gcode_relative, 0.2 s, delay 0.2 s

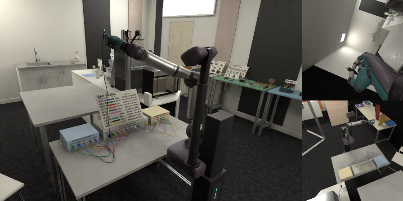R 474 429 873, 35 86 38, 92 -38 0, 1, tips 19 35 106, 19 56 108, 7 45 62, -10 43 56, -22 42 50. Base. Camera -609 924 901, 73 -59 -34, -62 -79 4

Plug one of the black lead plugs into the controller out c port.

G91 G1 X0.1 Y0.0 Z4.6 A0.0 B0.0 C0.0 S0.0
